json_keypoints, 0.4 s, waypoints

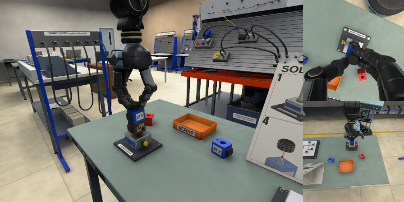R 706 6 964, 0 0 -100, -60 80 1, 19, tips 0 -23 174, 30 8 177, 0 19 177, -30 94 176. Camera 574 -483 1135, 34 88 -33, 93 -37 -4
{"arm": {"points": [706.4, 5.5, 1084.5, 717.6, -9.4, 964.4, 694.4, 21.4, 964.6], "thumb": [0.0, -22.6, 174.5], "index": [30.3, 7.8, 176.9], "middle": [0.0, 19.3, 177.5], "ring": [-30.3, 94.3, 176.3]}}

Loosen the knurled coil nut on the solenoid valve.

{"arm": {"points": [701.1, 8.1, 1086.4, 712.4, 4.7, 966.4, 689.8, 12.4, 966.5], "thumb": [0.0, 4.4, 161.6], "index": [30.3, -9.9, 168.2], "middle": [0.0, -7.7, 165.5], "ring": [-30.3, 94.7, 176.2]}}
